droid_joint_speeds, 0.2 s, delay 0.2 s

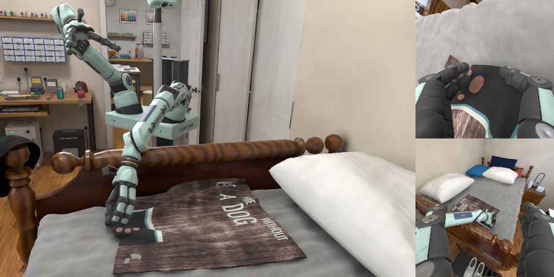R joints -10 52 56 51 -38 54 44, 709 243 1450, 30 87 -39, 94 -33 0, 152, tips 0 -92 177, 15 91 178, -15 91 178. L joints 21 70 4 36 -39 30 48, 937 529 928, 65 19 -74, -29 -83 -47, 64, tips 0 44 177, 15 -43 178, -15 -43 178. Torso joints 578. Camera 1597 1187 1526, -85 -42 -32, -46 89 5

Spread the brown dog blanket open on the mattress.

[-0.01, 0.01, 0.00, -0.01, 0.00, 0.00, 0.00, 0.00, 0.000, 0.000, 0.000, 0.000, 0.000, 0.000, 0.000, 0.000, 0.000, 0.00, -0.01, 0.02, -0.06, 0.01, 0.24, -0.14, 0.53, 0.000, 0.000, 0.000, 0.000, 0.000, 0.000, 0.000, 0.000, 0.000, 0.000]
